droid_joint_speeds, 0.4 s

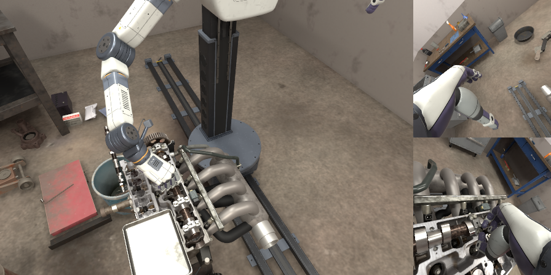R joints -5 50 -2 74 88 -55 -69, 436 -480 737, 0 0 -100, 74 67 0, 1, tips 16 36 107, 18 61 109, 7 44 74, -10 40 66, -22 39 59. L joints 88 3 -49 77 40 -110 50, 625 -13 1258, 0 0 -100, -100 0 0, 96, tips 15 12 123, 21 -106 124, 4 -106 125, -13 -107 122, -28 -104 102. Torso joints 751. Base. Camera 921 -562 1474, -61 29 -74, 44 90 -1

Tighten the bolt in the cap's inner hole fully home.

[-0.38, -0.31, 0.42, 0.51, -1.12, 0.41, 1.69, 1.00, 0.001, 0.002, -0.003, 0.002, -0.007, -0.003, 0.000, 0.000, -0.010, 0.000, 0.000, -0.010, 0.002, 0.000, -0.007, 0.00, 0.00, 0.00, -0.01, 0.00, 0.01, 0.00, 0.00, 0.000, 0.000, 0.000, 0.000, 0.000, 0.000, 0.000, 0.000, 0.000, 0.000, 0.000, 0.000, 0.000, 0.000, 0.000, 0.000, 0.000, 0.000, 0.000]
